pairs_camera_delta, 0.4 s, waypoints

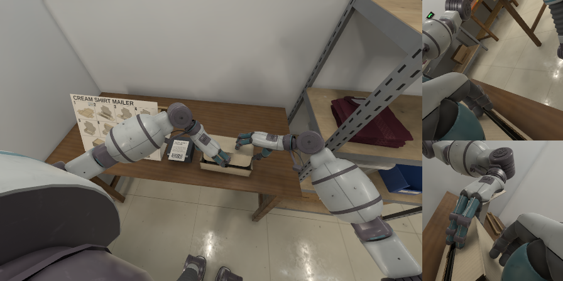R 160 49 740, -39 41 82, -81 -58 -8, 67, tips 21 14 153, 30 102 155, 6 100 155. L 4 70 748, 17 41 90, -81 -47 36, 106, tips 21 5 153, 30 -121 154, 6 -122 154. Base. Camera 755, 0 -59 -80

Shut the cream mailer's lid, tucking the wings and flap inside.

R: position x=+0 y=+10 z=+6 rotation rx=-0.5 ry=-1.6 rz=-2.8 grip=-3 thumb thumb_x=+1 thumb_y=+1 thumb_z=+0 index index_x=+0 index_y=-2 index_z=+0 middle middle_x=+0 middle_y=+0 middle_z=+0 | L: position x=-2 y=+10 z=+11 rotation rx=+2.2 ry=-1.7 rz=+1.6 grip=-1 thumb thumb_x=+1 thumb_y=+1 thumb_z=+0 index index_x=-1 index_y=+0 index_z=+0 middle middle_x=+0 middle_y=+3 middle_z=+0
